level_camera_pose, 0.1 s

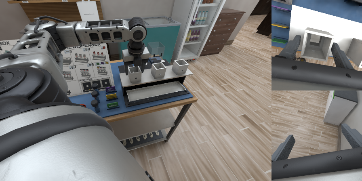R 515 50 -68, 80 53 29, 52 -36 -77, 110. L -6 315 444, -5 98 21, 96 -1 26, 72. Base. Head 45 46. Camera 512, 0 72 70, 100 0 0
R629513233580553529552464423110 L499579361495598521596499526072 B500500500 E500500

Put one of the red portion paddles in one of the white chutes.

L499574361
